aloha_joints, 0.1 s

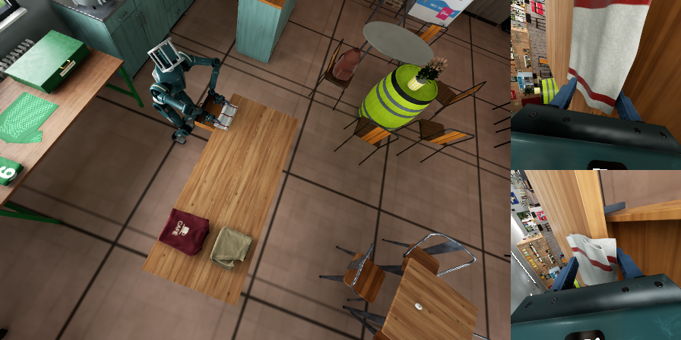R joints 101 14 -144 109 -164 67 48, 541 -106 782, 85 1 -52, -52 0 -85, 68. L joints 75 39 -110 112 4 -70 14, 537 143 784, 85 0 -53, -53 0 -85, 67. Torso joints 309. Base. Camera 1063 -1213 2724, 1 37 -93, 93 35 15
[1.314, 0.682, -1.920, 1.954, 0.078, -1.225, 0.244, 0.61, 1.769, 0.242, -2.514, 1.898, -2.864, 1.167, 0.840, 0.61, 0.309, 0.000, 0.000, 0.000]

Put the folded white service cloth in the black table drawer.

[1.322, 0.691, -1.915, 1.983, 0.078, -1.244, 0.241, 0.48, 1.790, 0.242, -2.517, 1.927, -2.863, 1.185, 0.850, 0.48, 0.308, 0.000, 0.000, 0.000]
